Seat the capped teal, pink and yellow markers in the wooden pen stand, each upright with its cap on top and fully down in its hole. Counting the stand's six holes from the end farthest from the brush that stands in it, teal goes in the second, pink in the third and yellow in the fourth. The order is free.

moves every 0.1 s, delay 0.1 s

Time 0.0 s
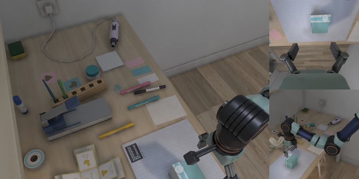C552 R554658310500600500459500591096e611623355

hold
B500497502
B500491506
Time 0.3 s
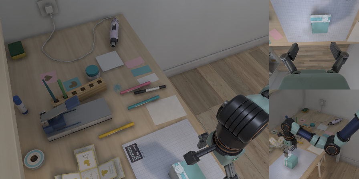C552 R554658310500600500459500591096e611623355

B499482511
B499472516
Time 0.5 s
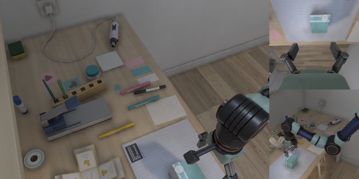C552 R553658311500600500458500591096e611623356

B499463521
B499455526
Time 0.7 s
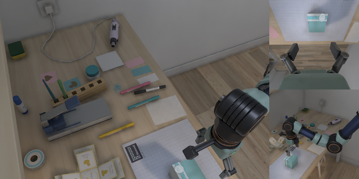C552 R553658315500600500455500589096e609623361

B499448531
B499444534
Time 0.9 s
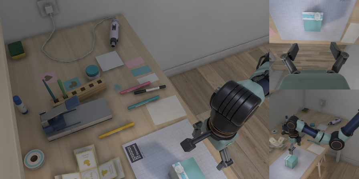C552 R552658321500600500451500587096e606623368

B499439536
B499434538
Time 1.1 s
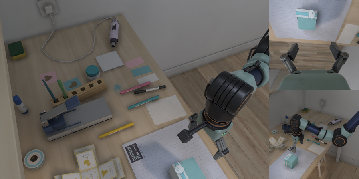C552 R550658327500600500447500585096e602623377

B499434539
B499431541
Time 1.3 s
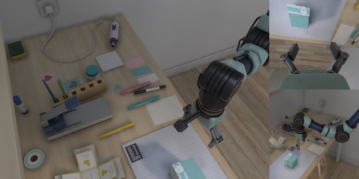C552 R547658336500600500442500581096e597623388

B499432541
B500434540
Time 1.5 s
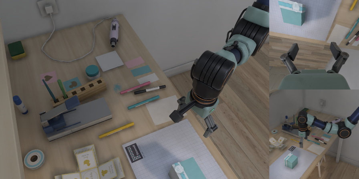C552 R545658344500600500437500578096e590623399

B500437537
B499441535
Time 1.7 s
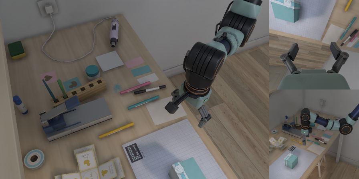C552 R541658351500600500432500574096e583623409

B499448531
B499454528
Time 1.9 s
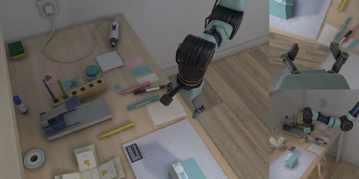C552 R538658357500600500429500570096e577623418

B499461523
B499469518
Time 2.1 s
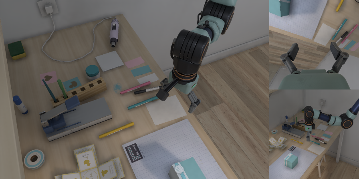C552 R535658362500600500426500567096e571623425

B499478514
B499487508
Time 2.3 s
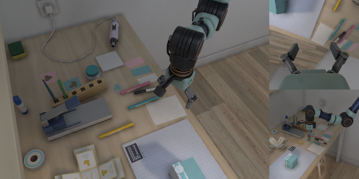C552 R533658365500600500424500565096e567623429

hold
hold
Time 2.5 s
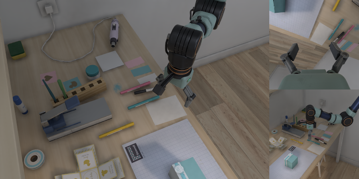C552 R532658366500600500423500564096e565623432

hold
hold
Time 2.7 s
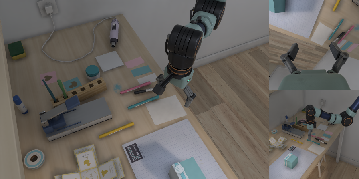C552 R533658366500600500423500564096e565623432

hold
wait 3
R495499500500498501500
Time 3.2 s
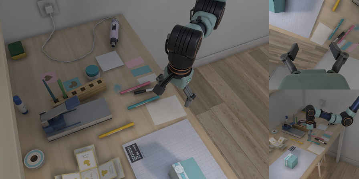C552 R533658366500600500424500564096e565623432

R489499499499495501500
R485504499499487503500
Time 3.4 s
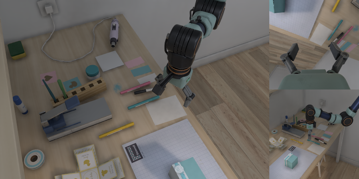C552 R531658366499600500422499563096e565623431

R482509499498479506500
R482512499498471509500
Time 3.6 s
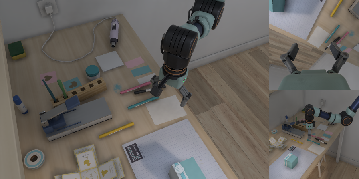C552 R527659366497600498415498553096e564623431

R483512499499466511460
R485512499500464512460
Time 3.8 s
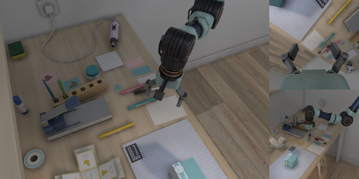C552 R523662365490599496405492531096e564623433

R486511500501464513460
R486511500503463513460
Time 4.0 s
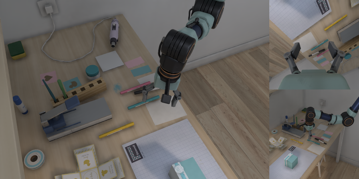C552 R520664365483598492401484504081e565625435

R485511499504463514460
R485511499505463515465
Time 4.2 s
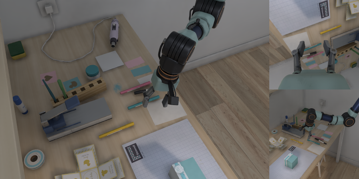C552 R517667365476597489406474476053e566626437

R486511500506465516500
R486511499508465516500
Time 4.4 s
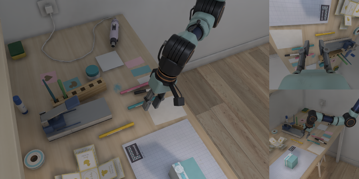C552 R514669365469594486420467451025e567627439

R486511500510465517500
R486510500511465518500
